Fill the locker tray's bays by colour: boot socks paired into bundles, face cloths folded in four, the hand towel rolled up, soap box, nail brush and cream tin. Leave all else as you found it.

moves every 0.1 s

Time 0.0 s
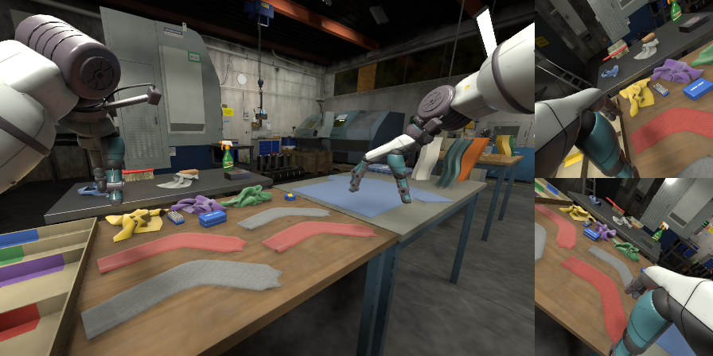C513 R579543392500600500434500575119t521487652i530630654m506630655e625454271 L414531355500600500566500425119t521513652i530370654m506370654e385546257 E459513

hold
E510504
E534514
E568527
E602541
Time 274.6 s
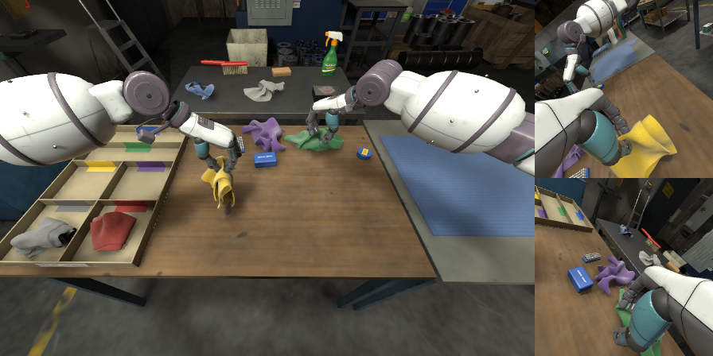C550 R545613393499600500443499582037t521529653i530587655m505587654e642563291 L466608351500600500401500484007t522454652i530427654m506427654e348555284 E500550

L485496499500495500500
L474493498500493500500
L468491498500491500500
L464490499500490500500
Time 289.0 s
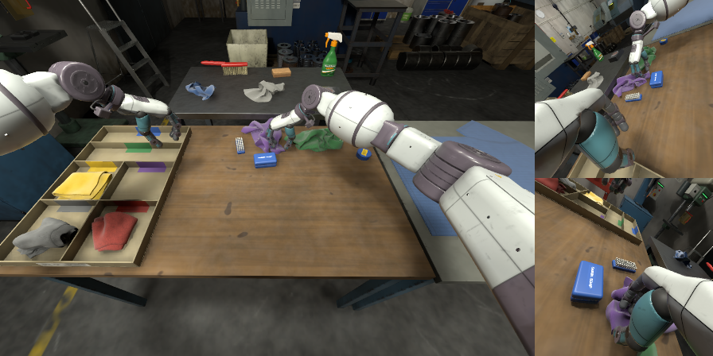C550 R513646418500600500405500532035t522531653i530586655m505586654e598581318 L414610384500600500429500430035t522469653i529414654m506414654e339551270 E500550

Rt500499500i500501500
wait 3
R501502500
R501503500m499500500
Rt500504500i500498500m499499500
R500503500500500499500t500507499i500495499m500498499
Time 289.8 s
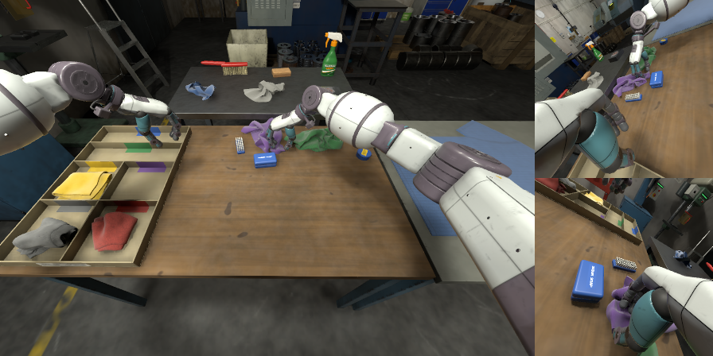C550 R514646418499600500405499532036t522530653i530586654m506586654e598581318 L414610384500600500429500430035t522469653i529414654m506414654e339551270 E500550

Rt500507499
Rt500504499m500498500
Rt500499500i500499500m500499501
R501503501m500500501
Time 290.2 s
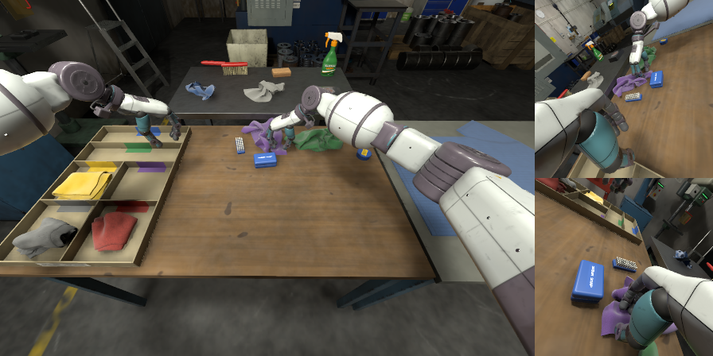C550 R513647418500600500405500532027t522536652i530583654m506584654e598581318 L414610384500600500429500430035t522469653i529414654m506414654e339551270 E500550

Rt500497501i500500501
hold
R502503500t500498501
Rt500503500i500498500m500498500
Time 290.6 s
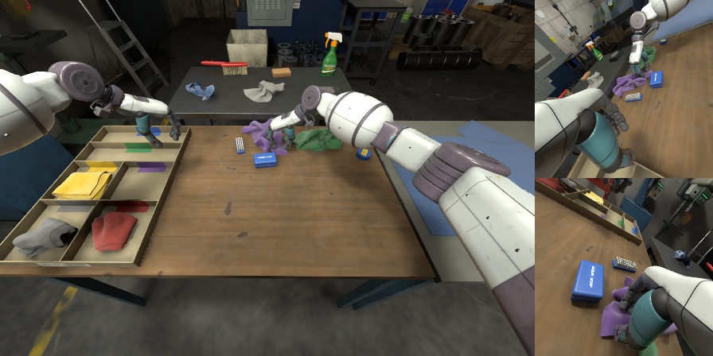C550 R513647418500600501405500532030t521533653i530583654m506584654e598581318 L414610384500600500429500430035t522469653i529414654m506414654e339551270 E500550

Rt500505499i500497499
Rt501511497i500493498m500496499
R501504500t501516495i500489497m500494498
Rt502520494i499486496m500493498
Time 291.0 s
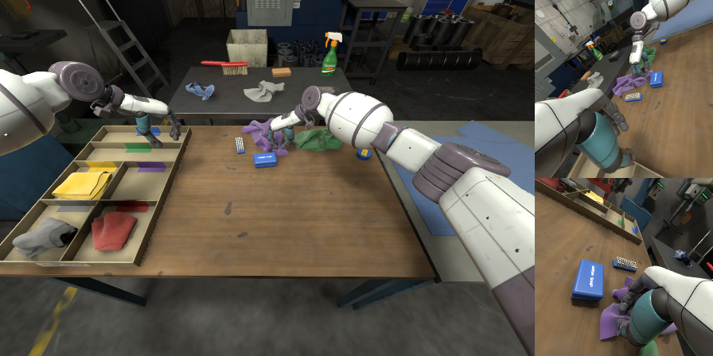C550 R513647418500600500405500532009t523547649i530575652m506578652e598581318 L414610384500600500429500430035t522469653i529414654m506414654e339551270 E500550

Rt502516495i499488497m500494499
Rt501511497i500491498m500495499
R501502501t501511496i500490497m500496499
R501503501t501512496i500489497m500496499
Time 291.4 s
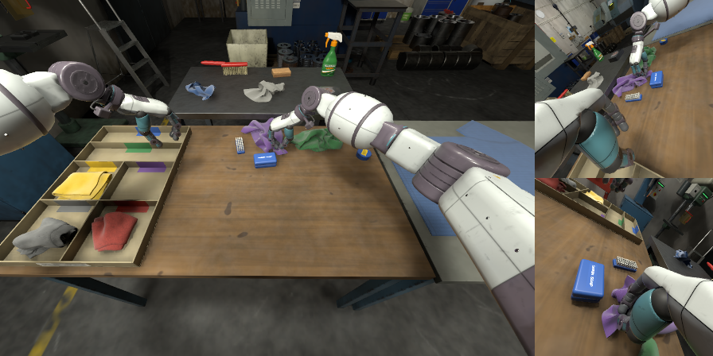C550 R513647418500600500405500532000t523552649i530572652m506573651e597581318 L414609384500600500429500430035t522469653i529414654m506414654e339551270 E500550

Rt501510497i500490497m500497500
R501503500t500508498i500492498
Rt500505499i500493499m500499501
R501504500t500506498i499492498m500499500
Rm500498500
Rt501515494i499487495m500496499
Rt502517494i500486495m500495499
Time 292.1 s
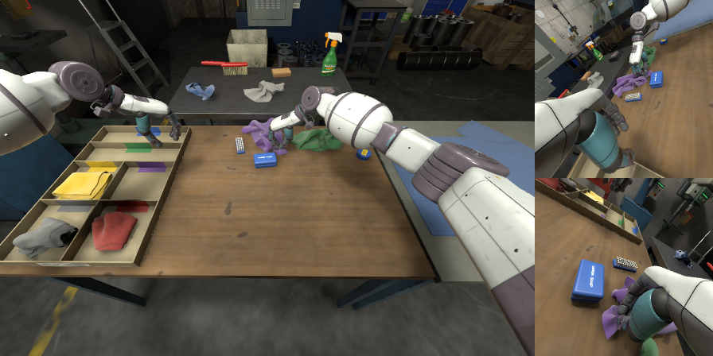C550 R513647418500600500405500532000t522551650i529571653m506570652e597581318 L414610384500600500429500430035t522469653i529414654m506414654e339551270 E500550

R502503501t502517493
Rt502517493i500485495m500496499
R501504500t502518493m500496499
Ri499484494
Rt502519492m501496498
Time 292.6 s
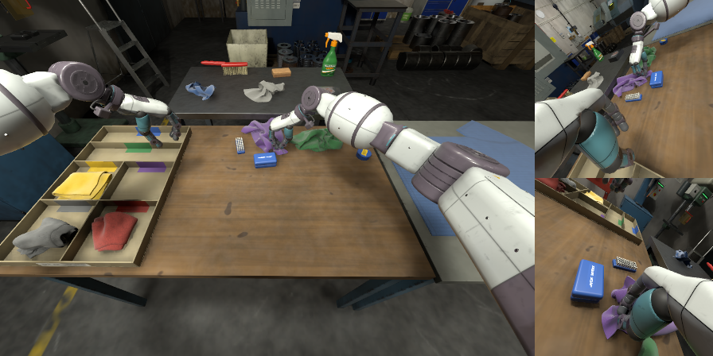C550 R513647418500600500405500532000t522553650i530570654m506567652e597581318 L414610384500600500429500430035t522469653i529414654m506414654e339551270 E500550

R502504500i499483494m501495498
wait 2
Rt502520492
Rm500495498
R502503500 L501500501
R502499500t502521491i500483493 L502500501
